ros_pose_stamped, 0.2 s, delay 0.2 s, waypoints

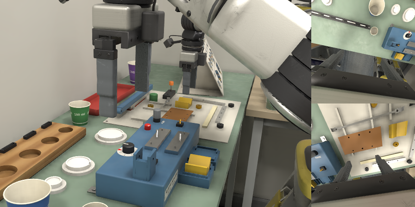R 354 -263 943, 0 0 -100, -2 -100 0, 72. L 302 394 1112, 0 0 -100, 0 -100 0, 110. Base. Camera 122 837 1261, 28 -90 -32, -95 -31 4
right_pose: {position: {x: 0.3544, y: -0.2626, z: 0.9431}, orientation: {x: 1.000, y: -0.012, z: -0.002, w: 0.001}}
right_gripper: {position: 0.0717}
left_pose: {position: {x: 0.3024, y: 0.3935, z: 1.1122}, orientation: {x: 1.000, y: 0.001, z: 0.000, w: 0.001}}
left_gripper: {position: 0.1100}
base: {forward: 0.0000, left: 0.0000, turn_left: 0.000}

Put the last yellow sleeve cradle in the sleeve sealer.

right_pose: {position: {x: 0.3800, y: -0.3430, z: 0.9448}, orientation: {x: 1.000, y: 0.007, z: -0.001, w: 0.000}}
left_pose: {position: {x: 0.3022, y: 0.3932, z: 1.1127}, orientation: {x: 1.000, y: 0.001, z: 0.000, w: 0.000}}
base: {forward: -0.0002, left: 0.0001, turn_left: 0.000}
